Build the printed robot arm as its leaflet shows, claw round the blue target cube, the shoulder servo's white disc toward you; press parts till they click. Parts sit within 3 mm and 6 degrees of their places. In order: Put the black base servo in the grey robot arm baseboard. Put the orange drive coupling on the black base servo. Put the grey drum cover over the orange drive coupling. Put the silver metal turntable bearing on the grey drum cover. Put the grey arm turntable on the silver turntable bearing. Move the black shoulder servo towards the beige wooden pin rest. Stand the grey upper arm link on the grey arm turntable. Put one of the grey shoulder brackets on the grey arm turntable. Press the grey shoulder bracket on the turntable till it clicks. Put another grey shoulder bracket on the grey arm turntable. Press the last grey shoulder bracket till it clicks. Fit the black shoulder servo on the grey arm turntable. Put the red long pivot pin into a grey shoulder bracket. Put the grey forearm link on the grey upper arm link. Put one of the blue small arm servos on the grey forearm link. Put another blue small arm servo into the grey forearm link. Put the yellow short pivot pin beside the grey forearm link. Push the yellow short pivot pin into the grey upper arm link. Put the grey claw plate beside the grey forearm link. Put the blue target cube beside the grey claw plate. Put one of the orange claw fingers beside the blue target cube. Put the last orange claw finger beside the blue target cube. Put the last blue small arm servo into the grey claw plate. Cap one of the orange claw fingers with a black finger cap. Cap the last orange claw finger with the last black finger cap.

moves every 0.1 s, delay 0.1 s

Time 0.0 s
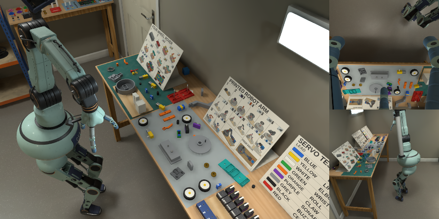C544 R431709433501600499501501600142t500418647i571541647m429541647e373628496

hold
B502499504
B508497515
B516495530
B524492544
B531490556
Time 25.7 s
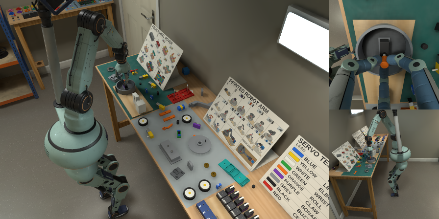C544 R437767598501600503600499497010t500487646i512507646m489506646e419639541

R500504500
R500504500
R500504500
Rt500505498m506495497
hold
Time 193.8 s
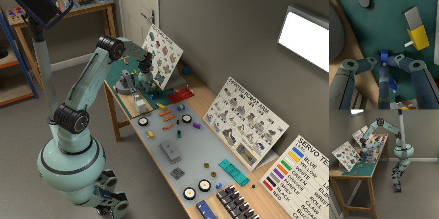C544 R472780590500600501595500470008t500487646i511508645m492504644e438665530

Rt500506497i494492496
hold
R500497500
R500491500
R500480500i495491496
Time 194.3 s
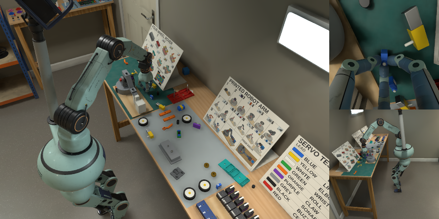C544 R472780590500600501595500470008t500487646i511508646m492505645e438665529

R500468500
R498455500501497500500
R495444499502494501500t500507497m502499500
R489439496502492501500
R481440494502491501500t500509495i493490494m504498498
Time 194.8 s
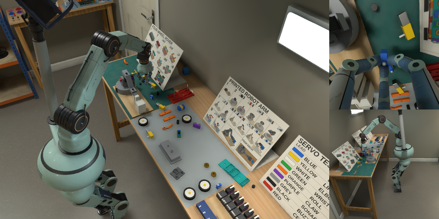C544 R471760590500600503597501474008t500486646i511507646m492504645e434655523

R472444492502490502500t500510495i492489494m505498497
R465450490502490502500i491489493
R462463489502491501500
R463475490502493501500
R469490492501494501500m504498498
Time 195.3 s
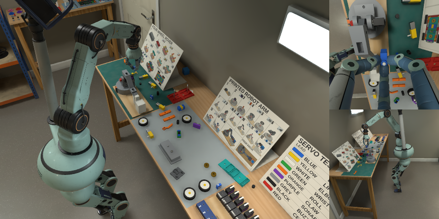C544 R456732586498600507600503491007t500487646i511507646m493504645e422640508

R478506494501496501500
R487515496500498501500t500508496i493490494m501499499
R494515499t501507497i494492496m499500500
R498511500
Rt501508496i494491495
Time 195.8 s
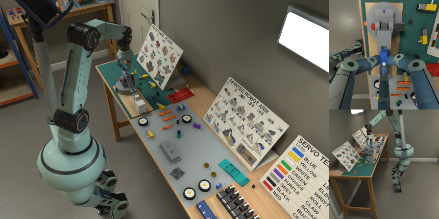C544 R445734583497600508600504498008t500487646i511507646m492504645e418636504

hold
hold
R501502499501502501500
R501504499501504502500
R501504499501503501500
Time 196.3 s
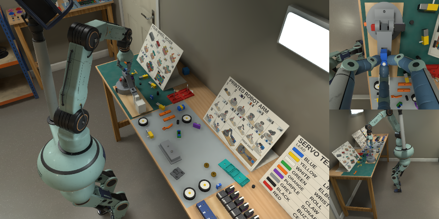C544 R445736583496600509600504496008t500487646i512507646m492505645e418637505

R500504500
R500503500
R500503500
R500502500
R500502500
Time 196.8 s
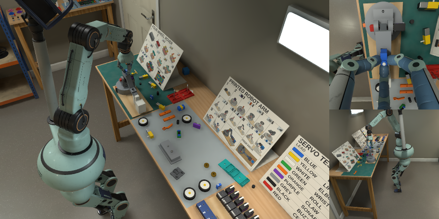C544 R445738583495599510600505494008t500487646i512507646m492505645e419637505

hold
R500501500
hold
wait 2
R500501500
R500503500
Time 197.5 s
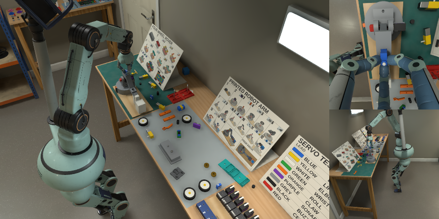C544 R445738583495599510600505494008t500487646i512507646m492505645e419637505

R500504500
R500504500
R500504500
R500504500
hold
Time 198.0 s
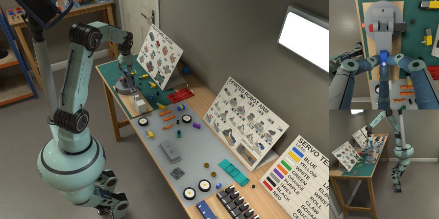C544 R445740583495599510600505494008t500487646i512507646m492505645e419637506

hold
Rt501506497i494493496
R500500500t500502499i498498499
Rt500499500i501500500m499501500
Rt500497500i503501500m497502500
Rt500495500i504502500m495503500
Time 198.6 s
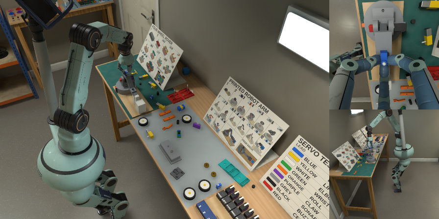C544 R445740583495599510600505494010t500485646i512508646m491505645e419638506

R500499500
R500494500t500498500i502501500m496502501
R500487500t500499500i502501500m496502501
R500475500m496502501
R500462500i501501501m497502501
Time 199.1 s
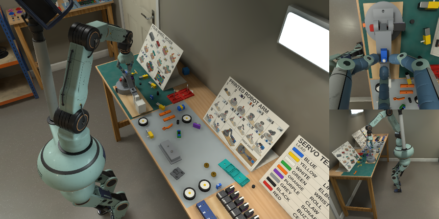C544 R445737583495599510600505494020t500481646i516509646m485508646e419637505

R501453500500498500500i501500501
R504450499499497499500
R509457498498497499500t500499500
R514469497498497499500
R521491496499497499500
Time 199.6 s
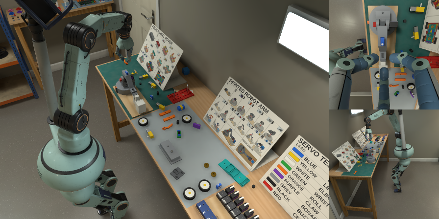C544 R448713582496600509600504498023t500480646i517510647m483510646e416634499

R527511495499497499500
R531531494498496499500
R532545493498496499500
R531554493498495498500
R530556493498495498500
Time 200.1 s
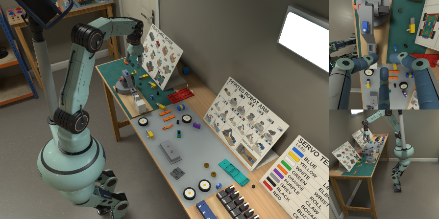C544 R463726578497600505600503505023t500480646i517510647m483510646e422637503

R528558494498495498500
R526557495498495498500
R523555495499495498500
R521552495499495498500
R516544496
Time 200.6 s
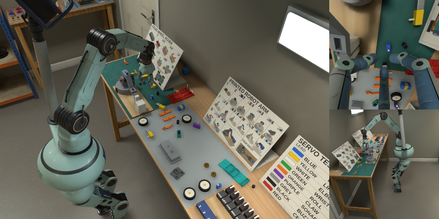C544 R477757575499600501599501514023t500480646i517510647m483510646e433648513

R511535498500498499500
R506525498
R502514499
R500506500
hold
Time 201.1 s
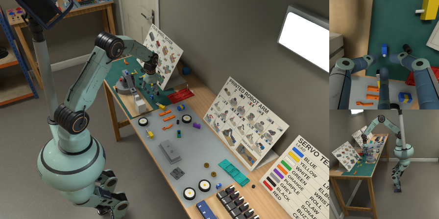C544 R482771574500600501599500517023t500480646i517510647m483510646e440656518

hold
hold
R500505500
R500510500
R500513500
R500514500
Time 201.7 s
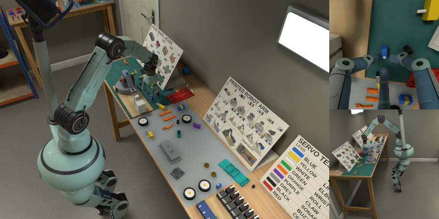C544 R482773574500600501599499517023t500480646i517510647m483510646e441657519

R500513500
R500511500
R500508500
R500505500
hold
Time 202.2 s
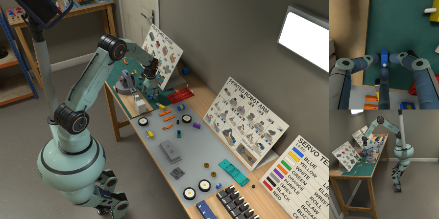C544 R481779574500600501599500517023t500480646i517510647m483510646e442660521

R500501500
hold
hold
Rt500505501i495497500m504498501
Rt500509501
Rt500505500i495497500m504497500
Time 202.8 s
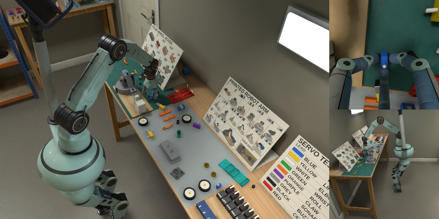C544 R482780574500600501599499517020t500482647i515509647m485509647e442660521

Rt500503499m503498499
Rt500503498i494496497m506496497
Rt500508496i490494494m510495494
Rt500510495i487492492m513493493
Rt500508496i490493494m507496496
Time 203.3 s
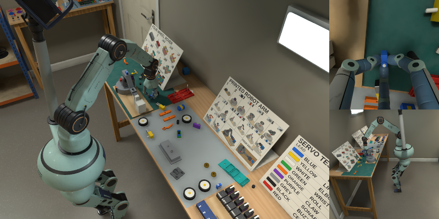C544 R482780574500600501599499517010t500487646i511507646m490506645e442660521

Rm506497497
Rt500506497i493494495m504498498
hold
R500499500
R500495500i493493496m504498498
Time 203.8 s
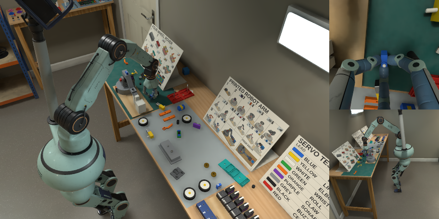C544 R482780574500600501599499517009t500487646i511507646m490506645e442660521

R500489500
R500478500
R499470499
R494465498501502500500
R486465496501505501500i493492495
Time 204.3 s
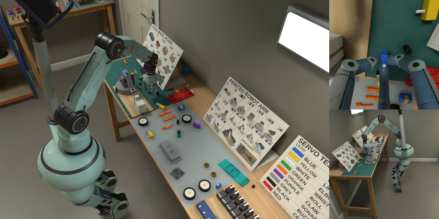C544 R481769574501600501599499517010t500487646i512507646m490506645e440656518

R474465491502508502500
R463467488503509502500
R459472486502509501500t500508496i492491494m505498497
R461479487502508502500t500509496i491490494m507497497
R467488489501506502500t500510495i490490493
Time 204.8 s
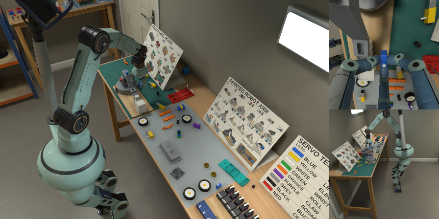C544 R464752569500600506600500502009t500487646i512506646m490506645e428641506

R474496491501504501500
R485503495i490490493
R493506498
R498506499
R500502500500500501500
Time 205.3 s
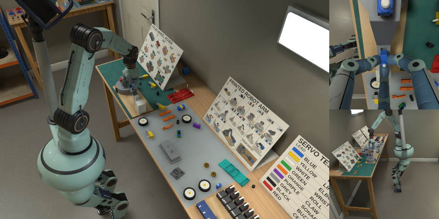C544 R454752566499600508600501497009t500487646i512506646m491506645e422636501

R500500500
Ri490489493m505497497
hold
R501502500500503501500
R501504500500505502500
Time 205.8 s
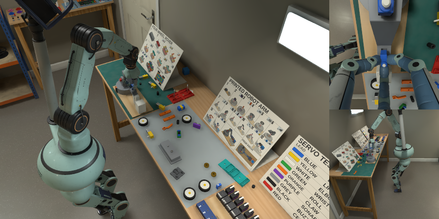C544 R454752566498600508600502497009t500487646i512506646m491506645e422636501

R501505500
R500504500t501510495m504497498
R499504499
R500504500
hold
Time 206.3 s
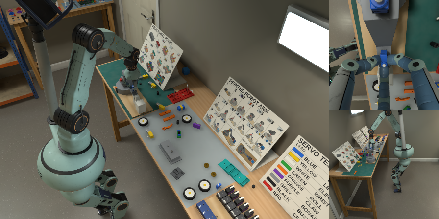C544 R454755566497600508600504493009t500487646i512506646m490505645e423637502

R500501500
hold
hold
Rt501510495m503498498
R500501500
R500503500500501501500
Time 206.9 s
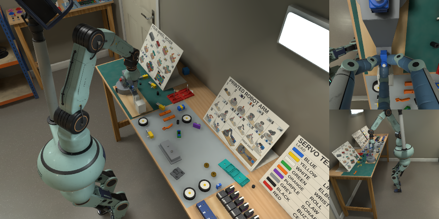C544 R455755566497600508600504493009t500487646i512506646m490505645e423638503

R500504500
R500504500
R500503500
R500503500
hold
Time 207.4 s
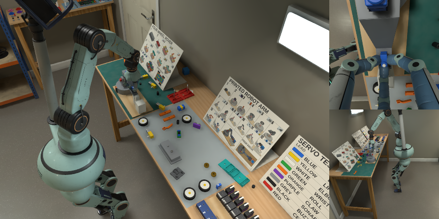C544 R455757566496600508600505492009t500487646i512506646m490506645e424638503

Rt501510495m502498499
hold
hold
Rt501505498i494494497m501499500
Rt500501500i500499500m501500500
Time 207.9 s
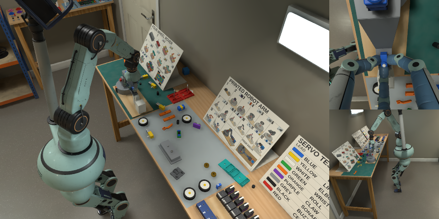C544 R455757566496600508600505492009t500487646i512506646m490506645e424638504

Rt500498500i502501500m498501500
Rt500496500i504502500m496502500
Rt500495499i504502499m495503499
R500499500m496502500
R500494500t500498500i502501500m497502501
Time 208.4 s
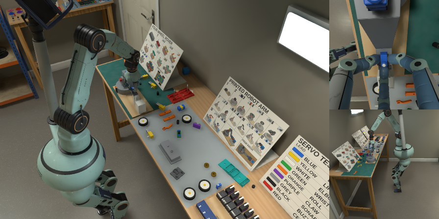C544 R455757566496600508600505492017t500482646i515508646m487507645e424638504

R500488500t500499501i501501501m497502502
R500478500t500499501i501501501
R500468501500499500500
R499459506500497499500m499501500
R498455514500495499500
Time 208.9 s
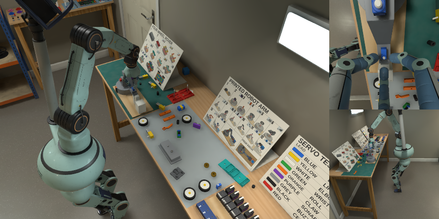C544 R455748566496600508600505492024t500480647i518510647m483510647e421635499

R495461529499492499500
R493471543499489498500
R493485553500488497500
R492495558500487497500
R491503561500486497500
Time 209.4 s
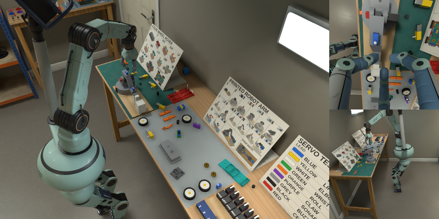C544 R452730583499600507600501508024t500480647i518510647m482510647e420637505

R491508562500486497500
R491514560501487497500
R491520558501487497500
R492528555500487497500
R493535551500487497500
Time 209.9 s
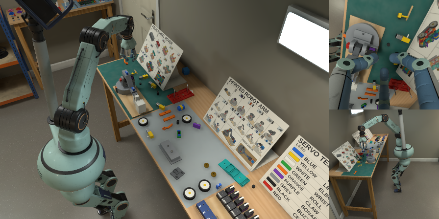C544 R448735615502600506594496533024t500480647i518510647m482510647e421655530

R494543543500487497500
R495549535500487497500
R497550525501488498500
R498547516501491498500
R499539509501494498500
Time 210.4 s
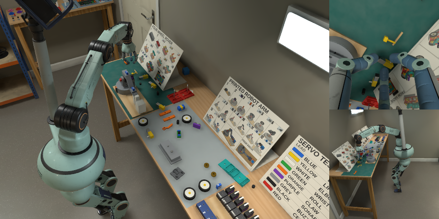C544 R445757636505600505584493554024t500480647i518510647m482510647e420684550

R500529505501497499500
R500523502500498500500
R500518501500499500500
R500510500
R500503500
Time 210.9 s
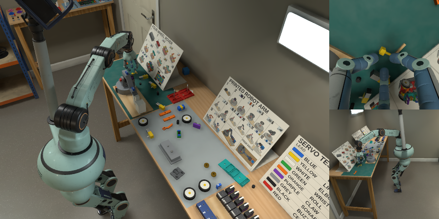C544 R445773639507600505580491560024t500480647i518510647m482510647e420693553

hold
hold
R499500499
R497501498500499500500
R496504497
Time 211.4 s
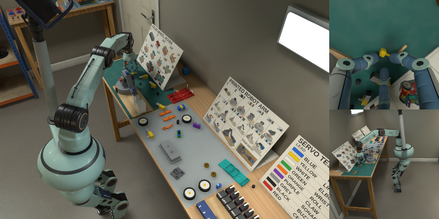C544 R445774639507600506580491560024t500480647i518510647m482510647e420693553

R497509497
R498513498
R499515499
R499514500
R500511500
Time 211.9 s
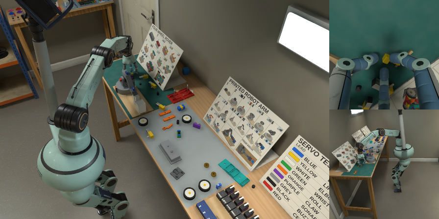C544 R444779638507600506579491560024t500480647i518510647m482510647e420693553

R500507500
R500505500
R500503500
hold
hold
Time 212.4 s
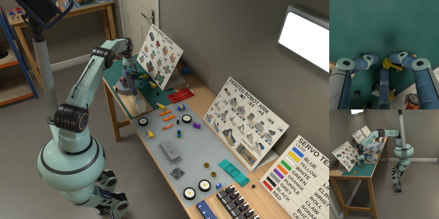C544 R444783638507600506579491560024t500480647i518510647m482510647e420695554

Rt500505500i496498500m504497500
hold
Rt500506500i495498500m504497500
Rt500506500i495498500m505497500
Rt500505500i500500499m501500500
Rt500506499i500501499m500501499
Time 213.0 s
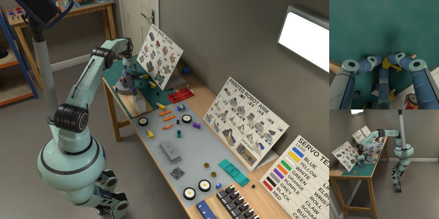C544 R444782638507600506579491560014t500487647i514508647m485507648e420695554

Rt500506500i500501499m500501499
Rt500505500
Rt500504500
Rt500501498i495498498m505498498
Rt500504497i491495496m510495496
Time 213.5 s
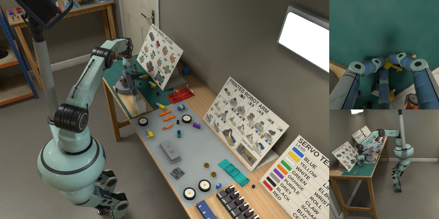C544 R443783638507600506579491560011t500494647i515509647m485508647e420695554

Rt500506496i488493494m512493494
Ri489495495
Rm510496495
Ri490496495
hold
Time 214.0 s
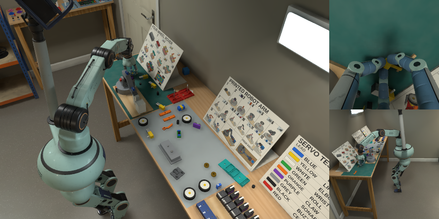C544 R443783638507600506579491560007t500495645i514507646m486506646e420695554

hold
R500494500
R500486500
R500474500
R500462499
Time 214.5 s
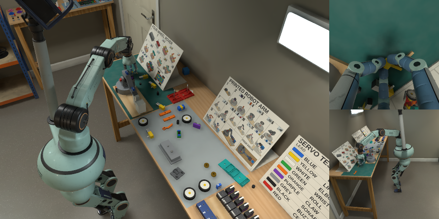C544 R443778638507600506579491560007t500495645i514507646m486507646e420693553

R498450494500501500500
R496443488500502500500
R492444476500503500500
R488449465500504500500
R485456455500504499500
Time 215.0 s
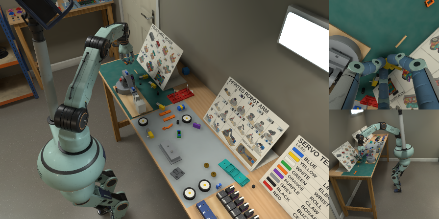C544 R441751630507600507581490557007t500495645i514507646m486507646e418674545

R483465449500504500500
R481472445500504500500
R481479443499504500500
R480485442499504500500
R481492443499503500500
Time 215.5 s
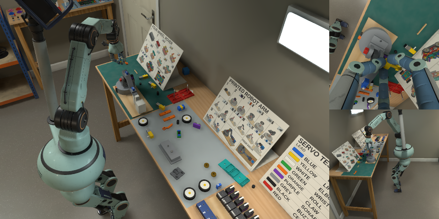C544 R431735602509599508585488551007t500495645i514507646m486507646e413644520

R484505452499503500500
R488517464
R494526480
R500529493499501501500
R504523500
